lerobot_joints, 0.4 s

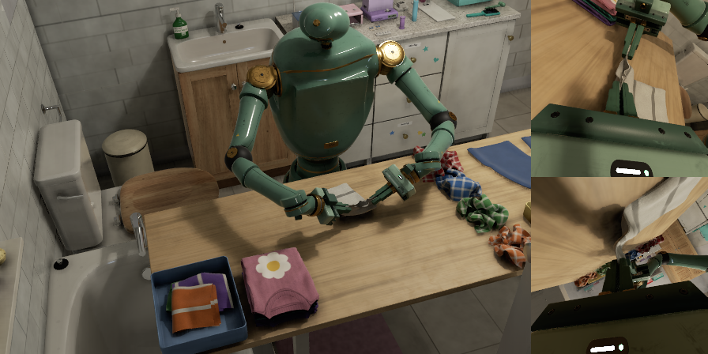R joints 71 33 -58 69 147 -93 146, 571 -106 75, -18 85 -50, -96 -3 28, 3. L joints 60 28 -53 88 116 -62 -21, 558 -3 72, 8 -90 -44, -95 -21 25, 3. Torso joints 236. Base. Camera 1786 -618 1243, -77 17 -62, 26 96 -7
{"right_j1.pos": 71.3, "right_j2.pos": 33.4, "right_j3.pos": -58.5, "right_j4.pos": 68.6, "right_j5.pos": 147.5, "right_j6.pos": -92.5, "right_j7.pos": 146.1, "right_grip.pos": 3, "left_j1.pos": 59.9, "left_j2.pos": 28.1, "left_j3.pos": -53.3, "left_j4.pos": 88.1, "left_j5.pos": 115.9, "left_j6.pos": -61.8, "left_j7.pos": -20.7, "left_grip.pos": 3, "t1.pos": 236.4, "forward.pos": 0.0, "left.pos": 0.0, "turn_left.pos": 0.0}

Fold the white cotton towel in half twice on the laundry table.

{"right_j1.pos": 77.2, "right_j2.pos": 28.9, "right_j3.pos": -64.5, "right_j4.pos": 59.6, "right_j5.pos": 149.0, "right_j6.pos": -97.1, "right_j7.pos": 158.5, "right_grip.pos": 3, "left_j1.pos": 65.6, "left_j2.pos": 26.5, "left_j3.pos": -57.7, "left_j4.pos": 82.0, "left_j5.pos": 118.2, "left_j6.pos": -65.8, "left_j7.pos": -7.1, "left_grip.pos": 4, "t1.pos": 236.4, "forward.pos": 0.3, "left.pos": 0.0, "turn_left.pos": 0.0}
